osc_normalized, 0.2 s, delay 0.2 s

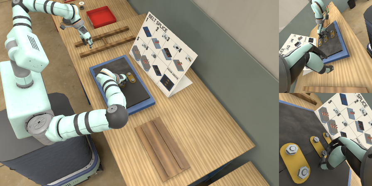R 512 -36 899, 2 0 -100, 94 33 2, 15, tips 13 20 91, 14 59 92, 5 37 62. L 427 247 1000, 0 -1 -100, -43 90 -1, 17, tips 13 -19 104, 13 -60 105, 5 -36 62. Base. Camera 287 -716 1887, 25 50 -83, 90 -44 0

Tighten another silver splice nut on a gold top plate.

[0.005, 0.002, -0.007, 0.000, 0.000, 0.000, 0.63, 0.000, 0.000, 0.000, 0.000, 0.000, 0.000, 0.000, 0.000, 0.000, 0.000, 0.000, 0.000, 0.000, 0.000, 0.000, 0.57, 0.000, 0.000, 0.000, 0.000, 0.000, 0.000, 0.000, 0.000, 0.000, 0.000, 0.000, 0.000]
